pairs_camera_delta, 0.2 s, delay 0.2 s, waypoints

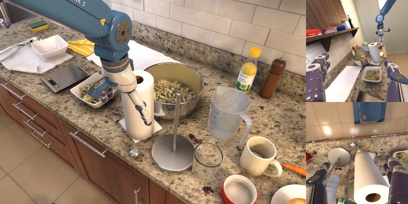R -73 14 600, 5 65 75, -79 -43 43, 126, tips 0 -75 145, 12 73 147, -12 73 147. L -457 -316 750, 97 19 -12, -22 90 -37, 126, tips 0 75 145, 12 -74 147, -12 -74 147. Camera 633, -1 -72 -69

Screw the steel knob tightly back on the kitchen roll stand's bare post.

R: position x=+12 y=+59 z=+39 rotation rx=-4.9 ry=-0.2 rz=+4.0 thumb thumb_x=+0 thumb_y=+0 thumb_z=+0 index index_x=+0 index_y=-1 index_z=+0 middle middle_x=+0 middle_y=-1 middle_z=-1 | L: position x=+0 y=+0 z=+2 rotation rx=-0.2 ry=+0.1 rz=-0.2
